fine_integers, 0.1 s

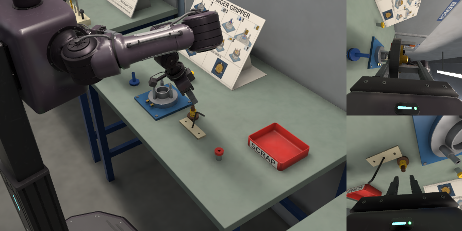R 482 -180 92, 38 -18 -91, 43 90 0, 30. L 451 203 174, 35 -94 0, 1 0 100, 68. Base. Camera -332 -1035 963, 50 60 -63, 74 -67 -4
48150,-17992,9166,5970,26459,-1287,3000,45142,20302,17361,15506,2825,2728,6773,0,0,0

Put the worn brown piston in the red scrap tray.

48132,-18085,6515,5972,26457,-1278,2400,45084,20251,17692,15292,2785,2757,2786,1,11,2
